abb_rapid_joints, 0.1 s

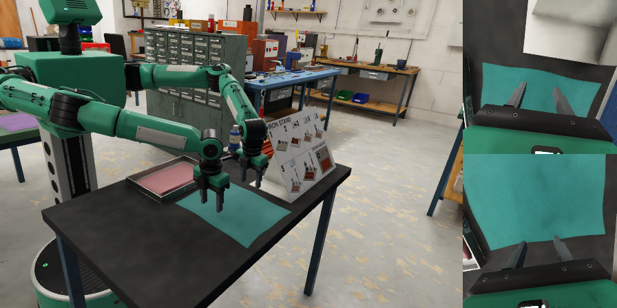R joints 92 -5 -111 43 -68 74 135, 738 65 882, -1 9 -100, 100 -2 -1, 56. L joints 97 28 -115 65 100 -77 123, 741 270 882, -2 11 -99, 100 -2 -2, 56. Torso joints 603. Base. Camera 1272 -530 1404, -57 72 -40, 77 64 6
T_ROB_R: MoveAbsJ [92.1,-4.6,-111.3,43.3,-68.5,73.6,135.5], vmax, fine, tool0;
T_ROB_R: g_MoveTo 56.4;
T_ROB_L: MoveAbsJ [96.8,28.2,-115.3,64.8,100.4,-77.0,122.9], vmax, fine, tool0;
T_ROB_L: g_MoveTo 56.2;
Set_torso [602.9];
Set_base [0.0,0.0,0.0];

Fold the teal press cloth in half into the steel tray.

T_ROB_R: MoveAbsJ [91.6,-4.9,-111.5,42.3,-68.9,72.8,134.8], vmax, fine, tool0;
T_ROB_L: MoveAbsJ [96.3,27.6,-115.3,63.8,99.5,-76.1,122.9], vmax, fine, tool0;
Set_base [-0.1,-0.2,0.0];
